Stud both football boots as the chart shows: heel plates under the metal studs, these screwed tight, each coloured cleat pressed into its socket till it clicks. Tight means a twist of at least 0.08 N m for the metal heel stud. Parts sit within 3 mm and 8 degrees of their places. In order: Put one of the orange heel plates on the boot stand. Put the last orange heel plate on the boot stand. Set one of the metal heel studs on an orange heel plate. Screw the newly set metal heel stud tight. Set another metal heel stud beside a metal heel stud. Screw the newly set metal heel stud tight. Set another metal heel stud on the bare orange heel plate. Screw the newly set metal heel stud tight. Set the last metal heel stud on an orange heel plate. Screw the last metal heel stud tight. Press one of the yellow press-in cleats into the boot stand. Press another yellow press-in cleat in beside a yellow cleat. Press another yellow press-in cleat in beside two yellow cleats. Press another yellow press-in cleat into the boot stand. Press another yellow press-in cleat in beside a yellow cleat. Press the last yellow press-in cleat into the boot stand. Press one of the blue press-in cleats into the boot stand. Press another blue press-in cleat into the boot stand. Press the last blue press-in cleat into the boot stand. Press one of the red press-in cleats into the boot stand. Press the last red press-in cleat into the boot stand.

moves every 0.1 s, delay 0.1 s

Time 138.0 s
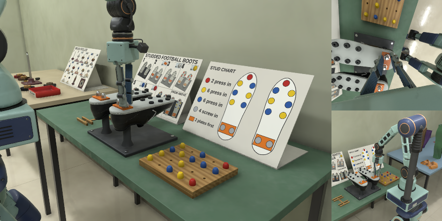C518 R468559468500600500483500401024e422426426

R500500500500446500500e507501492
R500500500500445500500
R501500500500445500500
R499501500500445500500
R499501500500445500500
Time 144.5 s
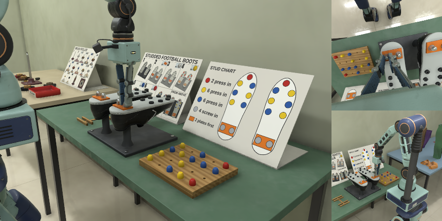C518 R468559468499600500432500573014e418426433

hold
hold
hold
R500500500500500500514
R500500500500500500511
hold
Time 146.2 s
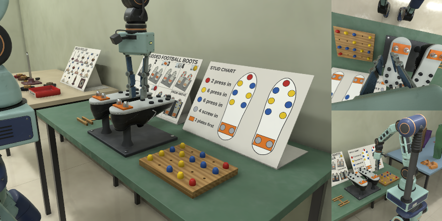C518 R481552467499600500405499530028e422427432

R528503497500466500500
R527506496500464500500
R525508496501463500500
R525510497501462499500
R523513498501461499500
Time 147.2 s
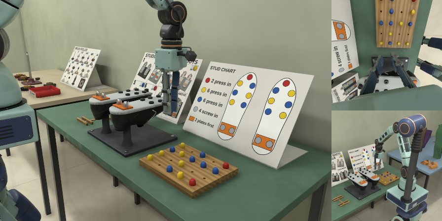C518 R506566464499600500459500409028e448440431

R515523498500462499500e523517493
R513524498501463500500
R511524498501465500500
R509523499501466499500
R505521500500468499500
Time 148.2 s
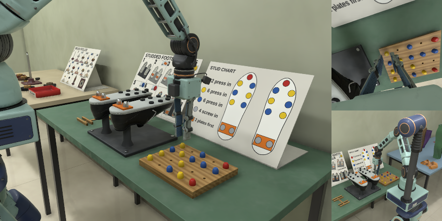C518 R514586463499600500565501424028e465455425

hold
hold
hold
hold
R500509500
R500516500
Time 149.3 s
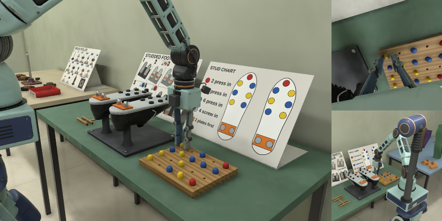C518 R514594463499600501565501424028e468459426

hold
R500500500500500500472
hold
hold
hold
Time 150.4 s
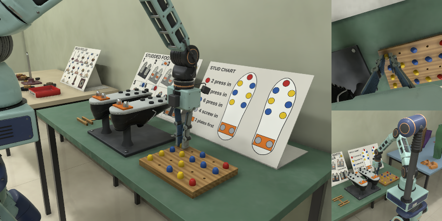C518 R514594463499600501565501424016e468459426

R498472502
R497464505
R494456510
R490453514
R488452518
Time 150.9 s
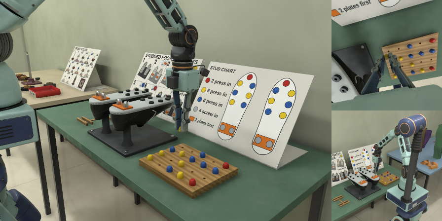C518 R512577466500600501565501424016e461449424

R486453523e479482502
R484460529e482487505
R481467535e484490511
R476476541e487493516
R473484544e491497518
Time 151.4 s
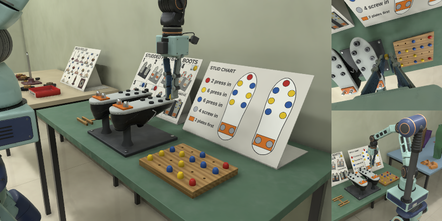C518 R504554479499600501565501424016e449440427

R473492545e494501520
R473497544500500500500e496504521
R472500544
R471500545
R471500547
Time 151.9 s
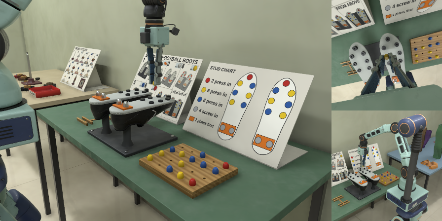C518 R487549506499600500565500424016e444441441

R472500546
R473503544
R475505541
R481508531
R487510519
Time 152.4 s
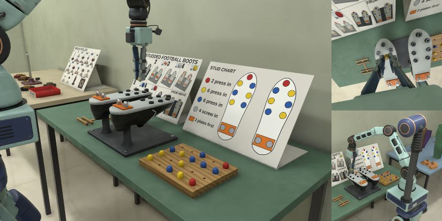C518 R471550530499600500565500424016e442447456

R494508508
R499505502
R500503501
R501502500
R501501500
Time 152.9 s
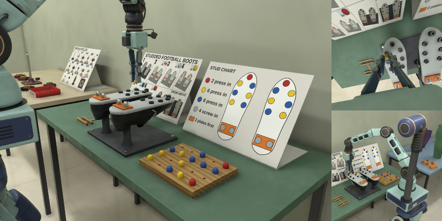C518 R469554534499600500565501424016e442449458

hold
hold
R500507500
R501514500
R501515500
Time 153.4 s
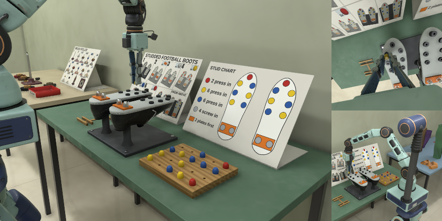C518 R469557533499600500565501424016e443450458

R500511500
R499508500
R499510500
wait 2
R500508500
R500507499
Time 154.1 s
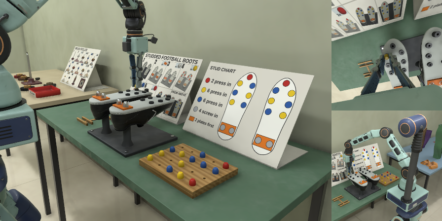C518 R470559534500600501565501424016e443451459

R500506499
hold
hold
R500500499
R501493499
R501489500e501497496
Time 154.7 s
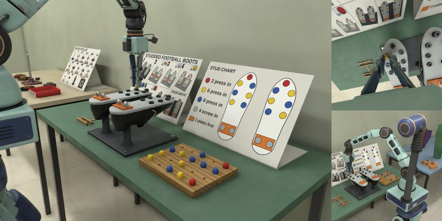C518 R470558533499600500565501424016e443450459

R499488500e501497496
R500492500
R500495501
hold
hold
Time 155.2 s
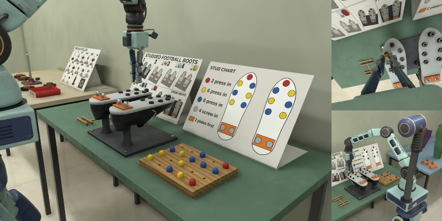C518 R470554533499600500565501424016e443449457

hold
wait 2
R499507500
R497514500
R498515499
R500512499
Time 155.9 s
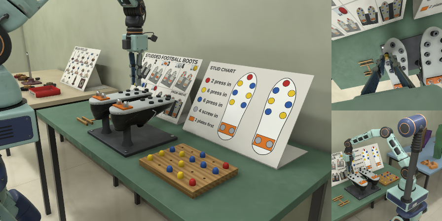C518 R469557533499600500565501424016e443450458

R500509499
R500506500
R500505500
hold
R500503500
R500501500
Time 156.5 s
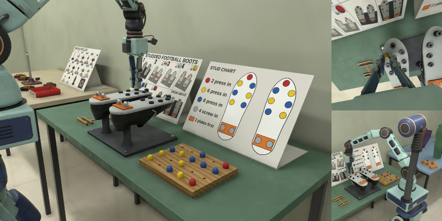C518 R469560533499600501565501424016e444451459

hold
hold
R500501500500500500514
R500501500500500500511
hold
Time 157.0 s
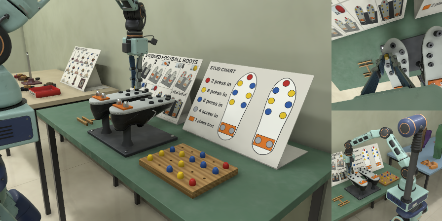C518 R469560533499600501565501424020e444451459

hold
hold
hold
R500488500
R501479497
R506483480
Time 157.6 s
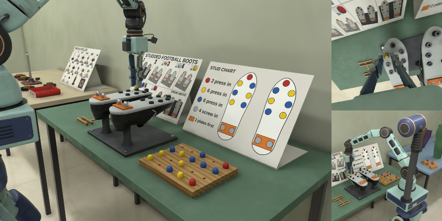C518 R469555533499600501565501424027e443449457

R512493462
R515497451
R514497449
R514498450
R515498450
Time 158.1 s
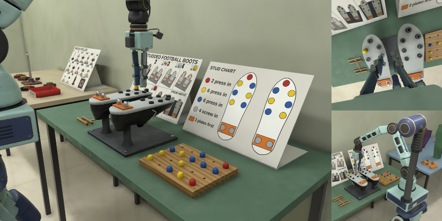C518 R477553508499600501565501424027e441439441

R517498449
R518497450499500500500e497490472
R518498450
R518499451
R517503452
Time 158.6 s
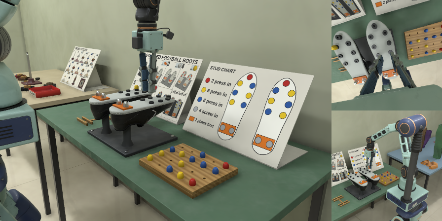C518 R486552483500600501565501424027e439433428

R516510452
R515520453
R514529457
R511537464
R509543470
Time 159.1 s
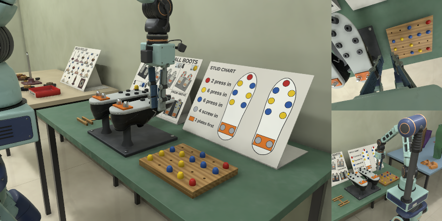C518 R495562458499600501565501424027e441433419

R507545478
R505544484
R503535491
R501524495
R500515498
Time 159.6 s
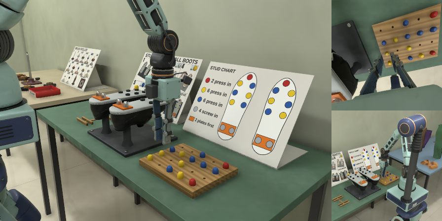C518 R498584449499600500565501424027e455443418

R500507500
R500503500
hold
hold
hold
R499507501
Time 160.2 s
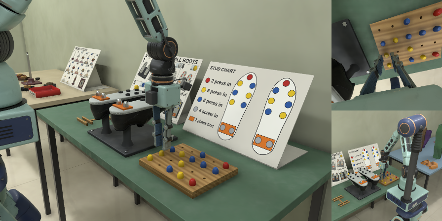C518 R498587449499600500565501424027e457445420

R498515501
R498516500
R498511500e507507500
R499505500
hold
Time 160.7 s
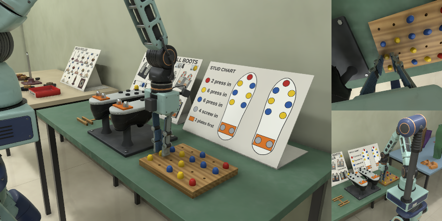C518 R497594449499600500565501424027e461449421

R500500500
hold
R500500500500500500473
hold
hold
hold
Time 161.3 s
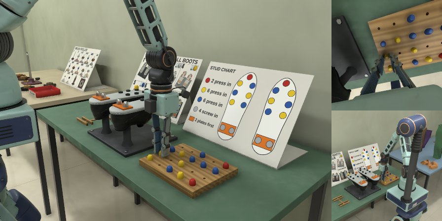C518 R497594449499600500565501424017e461449421

hold
hold
hold
hold
R500492500
R500482500
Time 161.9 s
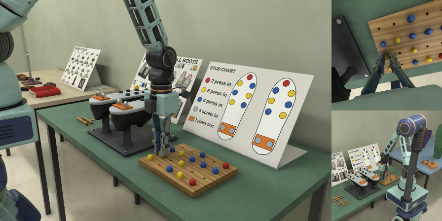C518 R497594449499600500565500424016e461449421

R498471501
R497463504
R495456510
R493452516
R489452520
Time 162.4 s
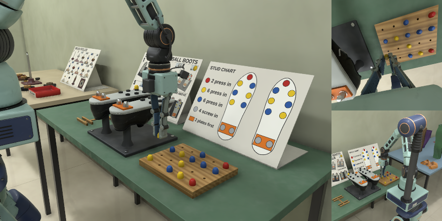C518 R495576451500600500565500424016e450439418

R485454523
R481459530
R479466537
R477477543
R476487545
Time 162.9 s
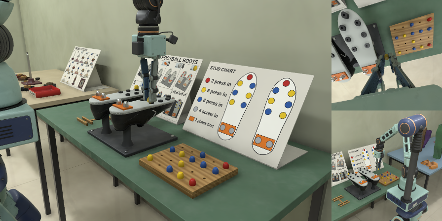C518 R485551468500600500565500424016e432429422

R476494546
R474499548
R473501547e506506518
R473501548
R473500547
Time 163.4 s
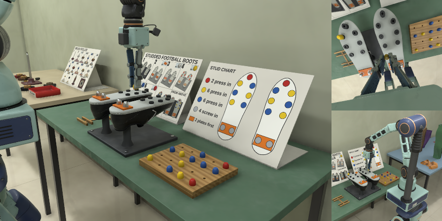C518 R472549491500600499565500424016e433431430

R472501547
R475502545
R477504542
R483509532
R490512520
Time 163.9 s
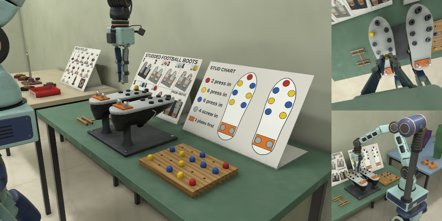C518 R457550516499600499565500424016e434436444

R496508509
hold
hold
hold
R501507500
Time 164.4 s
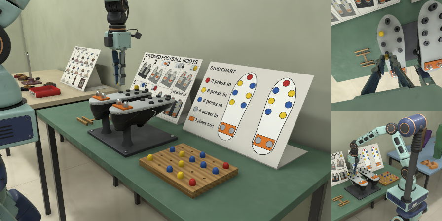C518 R454553521499600500565501424016e435438448

R501513500
R500513500
R499510500
R499508500
R500506500
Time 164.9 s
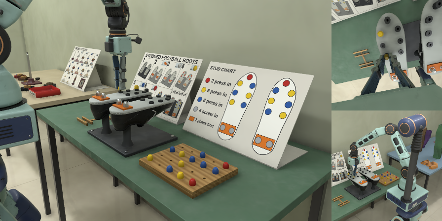C518 R455559521499600500565500424016e437441451

R500503500
hold
R500500500
R500498500
hold
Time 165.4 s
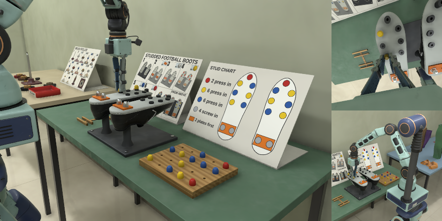C518 R455560521499600500565501424016e437441451

hold
R500499500
R500500500
hold
hold
R500500500500500500515
R500500500500500500511
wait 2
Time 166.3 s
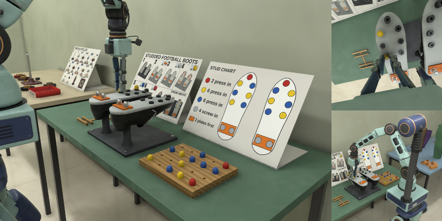C518 R455560521499600500565501424027e437441451

hold
hold
R500489500
R501480497
R508484482
R516494466e500489475
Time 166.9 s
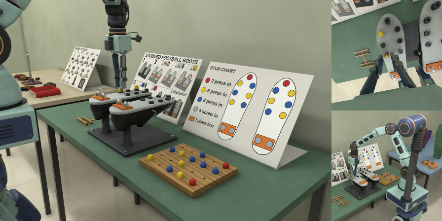C518 R455554520500600501565501424027e435437447

R519498456
R518498452
R518497451
R519497451
R520497451
